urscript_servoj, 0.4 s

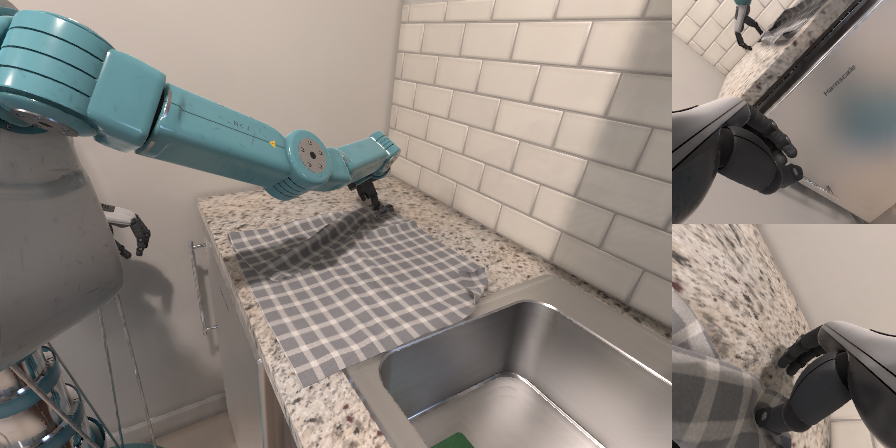R joints 57 33 -19 37 64 -51 -72, 659 -450 930, 28 -21 -94, 77 63 9, 55, tips 15 12 125, 21 81 125, 4 82 125. L joints 1 27 -44 126 13 -56 5, 307 32 861, 12 -13 -98, -66 73 -18, 10, tips 15 -34 124, 21 -59 125, 4 -60 125. Torso joints 376. Camera -243 -619 1324, 85 25 -46, 30 -95 5
servoj([0.9935, 0.5694, -0.3296, 0.6384, 1.1238, -0.8968, -1.2615]) # right
rq_move(108) # right
set_thumb([0.015, 0.012, 0.125]) # right
set_index([0.021, 0.081, 0.125]) # right
set_middle([0.004, 0.082, 0.125]) # right
servoj([0.0146, 0.4655, -0.7741, 2.1952, 0.2237, -0.9826, 0.0880]) # left
rq_move(229) # left
set_thumb([0.015, -0.034, 0.124]) # left
set_index([0.021, -0.059, 0.125]) # left
set_middle([0.004, -0.060, 0.125]) # left
set_torso([0.376])

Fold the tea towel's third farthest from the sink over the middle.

servoj([0.9848, 0.5840, -0.3275, 0.6811, 1.1212, -0.9160, -1.2322]) # right
rq_move(137) # right
set_thumb([0.016, 0.020, 0.125]) # right
set_index([0.021, 0.075, 0.126]) # right
set_middle([0.004, 0.076, 0.125]) # right
